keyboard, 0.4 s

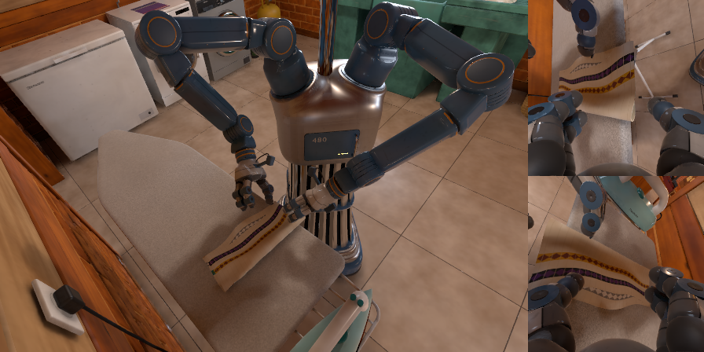R -79 624 493, 22 53 -82, -55 -62 -56, 76, tips 0 -50 116, 15 48 118, -15 48 117. L 40 670 480, -73 68 -3, 55 62 56, 75, tips 0 49 116, 15 -48 117, -15 -48 117. Camera 1586, -7 73 68, 100 10 0

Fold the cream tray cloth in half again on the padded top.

R> d45 f26 w40 k3 q2 x10 thumb 0 5 0 index 0 -5 0 middle 0 -5 0 L> d1 f5 w1 k1 j1 x10 thumb 0 -5 0 index 0 5 0 middle 0 5 0
